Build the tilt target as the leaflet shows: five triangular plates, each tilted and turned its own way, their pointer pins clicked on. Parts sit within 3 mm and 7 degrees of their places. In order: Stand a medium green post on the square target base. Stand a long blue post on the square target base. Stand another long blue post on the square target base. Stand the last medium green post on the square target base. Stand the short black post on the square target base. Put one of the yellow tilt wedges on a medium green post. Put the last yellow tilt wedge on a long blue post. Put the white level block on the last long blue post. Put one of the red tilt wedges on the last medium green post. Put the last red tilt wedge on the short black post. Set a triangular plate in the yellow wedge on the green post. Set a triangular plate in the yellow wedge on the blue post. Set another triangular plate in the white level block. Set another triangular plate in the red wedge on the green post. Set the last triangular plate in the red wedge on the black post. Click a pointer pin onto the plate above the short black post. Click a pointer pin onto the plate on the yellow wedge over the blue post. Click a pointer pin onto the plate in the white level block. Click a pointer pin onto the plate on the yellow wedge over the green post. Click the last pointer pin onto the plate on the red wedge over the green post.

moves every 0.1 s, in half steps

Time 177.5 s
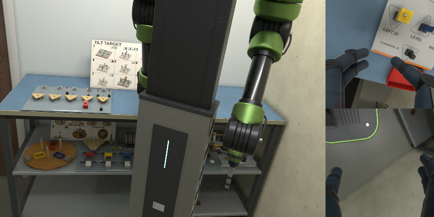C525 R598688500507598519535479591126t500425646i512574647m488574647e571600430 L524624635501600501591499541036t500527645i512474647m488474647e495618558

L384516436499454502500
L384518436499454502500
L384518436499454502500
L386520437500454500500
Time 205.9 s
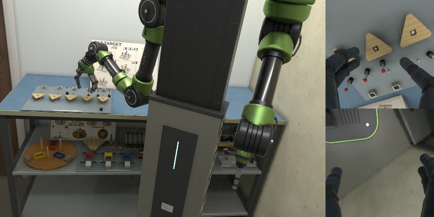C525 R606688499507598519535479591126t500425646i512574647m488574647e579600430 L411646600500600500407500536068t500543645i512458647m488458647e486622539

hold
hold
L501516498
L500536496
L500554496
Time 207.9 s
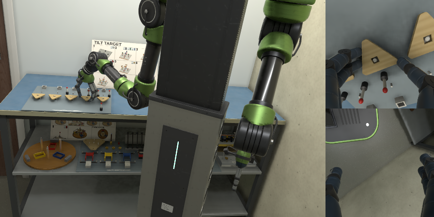C525 R606688499507598519535479591126t500425646i512574647m488574647e579600430 L412658600500600500407500536056t500537646i512464647m488464647e489622537

Li500506499m500506499
Li500507499m500507499
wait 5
L501498498
hold
hold
L501492498
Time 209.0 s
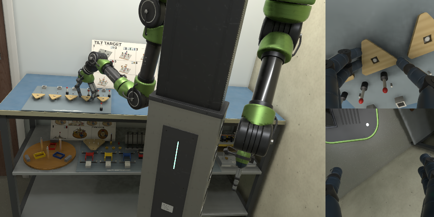C525 R606688499507598519535479591126t500425646i512574647m488574647e579600430 L412658600500600500407500536055t500536645i512464647m488464647e490622537

L501484498
L503464499
L507448500
L534436503499500502500
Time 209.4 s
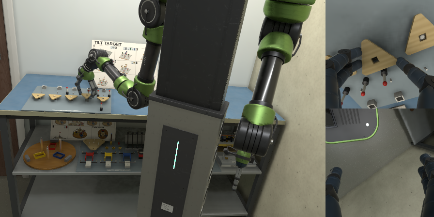C525 R606688499507598519535479591126t500425646i512574647m488574647e579600430 L412654600500600500407500536055t500536645i512464647m488464647e489622537

L567436507496500502500
L597444515
L614456523496500500500
L623466531
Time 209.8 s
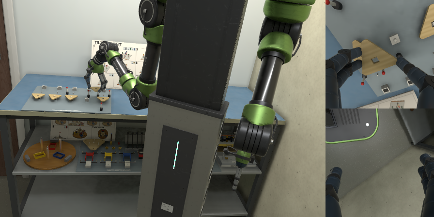C525 R606688499508598519535479591126t500425646i512574647m488574647e579600430 L426643602498600498407499536055t500536645i512464647m488464647e493623536

L624474536498500496500
L622478542
L620480546500502496500
L620482550503502495500
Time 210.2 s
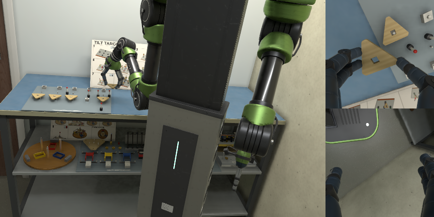C525 R606688499508598519535479591126t500425646i512574647m488574647e579600430 L447639609499600497407500536055t500536645i512464647m488464647e496623535

L620482553504502493500
L618484556505502492500
L616484560505502489500
L615486561505502489500
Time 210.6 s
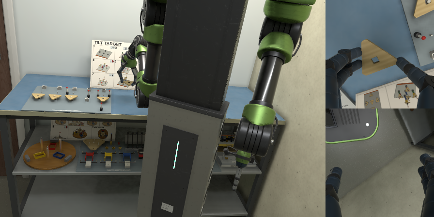C525 R606688499507598519535479591126t500425646i512574647m488574647e579600430 L468636619503600500407503538055t500536645i512464647m488464647e497623539

L613486565506500487500
L612486567506500487500
L611486568505500484500
L609486572504502483500
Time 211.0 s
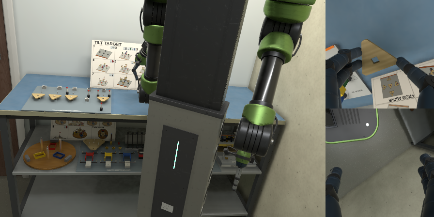C525 R606688499507598519535479591126t500425646i512574647m488574647e579600430 L488634631510599503408508538055t500536645i512464647m488464647e499621549

L605488574505502482500
L604488576505502482500
L601488576503502481500
L600490581501502479500
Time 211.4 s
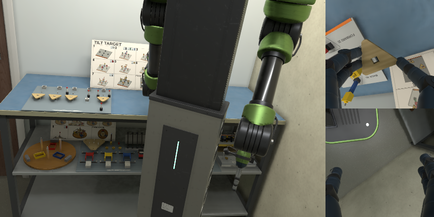C525 R606688499507598519535479591126t500425646i512574647m488574647e579600430 L506632645521598505410517539055t500536645i512464647m488464647e503617561

L596490580500502481500
L587492579501502484500
L577494573500502486500
L561500558500500488500
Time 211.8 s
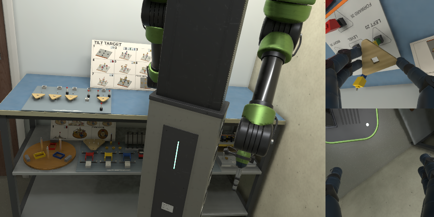C525 R606688500507598519535479591126t500425646i512574647m488574647e579600430 L521631658529595504412525540055t500536645i512464647m488464647e507611574

L544504542501500491500
L524504522
L511502509
hold
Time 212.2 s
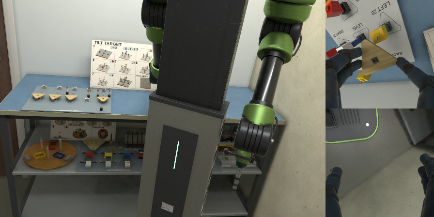C525 R606689500507598519535479591126t500425646i512574647m488574647e579600430 L528631665534594504413529540055t500536645i512464647m488464647e509608578

hold
L499498497
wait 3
L498498496
hold
hold
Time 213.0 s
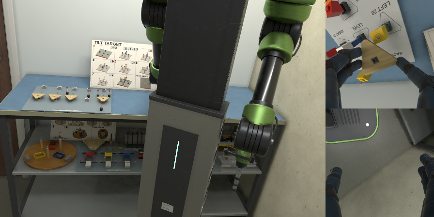C525 R606688500507598519535479591126t500425646i512574647m488574647e579600430 L528632665534594504413530540055t500536645i512464647m488464647e509608578

hold
L496502491
L493506481
L490512467498500499500
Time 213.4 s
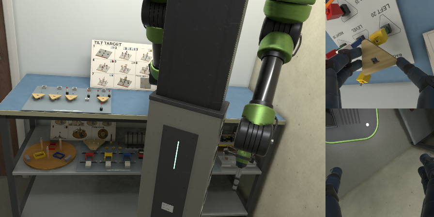C525 R606689500507598519535479591126t500425646i512574647m488574647e579600430 L528632664534594504413530540055t500536645i512464647m488464647e509609577

L487516461
L490518467
L495518478
L502520489
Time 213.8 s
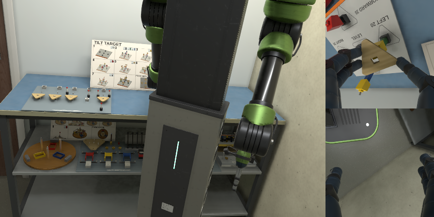C525 R606688499507598519535479591126t500425646i512574647m488574647e579600430 L526636658534594504414530540055t500536645i512464647m488464647e507612572

L506520494
L506514499
hold
hold
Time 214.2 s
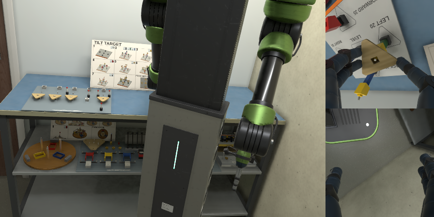C525 R606688500507598519535479591126t500425646i512574647m488574647e579600430 L527638659534594503414530540055t500536645i512464647m488464647e507612571

hold
L499500497
L502504497
L504508498
L506508499
L504506498
